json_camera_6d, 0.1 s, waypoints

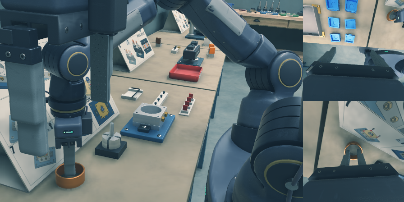R -168 133 636, -7 93 37, -24 -37 90, 21. L -73 9 290, -7 93 37, 27 -33 90, 110. Base. Camera 402, 7 -93 -36
{"right": {"position": [-0.168, 0.133, 0.636], "rotation": [-0.967, 0.030, -0.252, -0.245, -0.373, 0.895], "gripper": 0.021}, "left": {"position": [-0.073, 0.009, 0.290], "rotation": [-0.959, -0.160, 0.233, 0.274, -0.335, 0.901], "gripper": 0.110}, "base": [0.000, 0.000, 0.000]}

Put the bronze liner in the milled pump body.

{"right": {"position": [-0.168, 0.142, 0.639], "rotation": [-0.969, 0.026, -0.247, -0.239, -0.373, 0.897], "gripper": 0.024}, "left": {"position": [-0.074, 0.009, 0.290], "rotation": [-0.959, -0.161, 0.232, 0.274, -0.334, 0.902], "gripper": 0.110}, "base": [0.001, 0.000, 0.000]}
